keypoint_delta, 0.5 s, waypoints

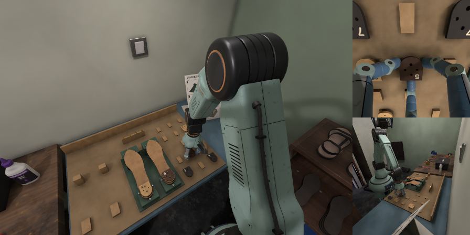R 76 649 435, 0 100 -1, -100 0 -2, 42, tips 0 -30 146, 25 15 146, -25 14 146. Base. Camera 676, 0 68 73, 100 0 0

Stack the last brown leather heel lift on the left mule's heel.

R414414420485499501515499501t500507498i492495497m508496497 B500500500
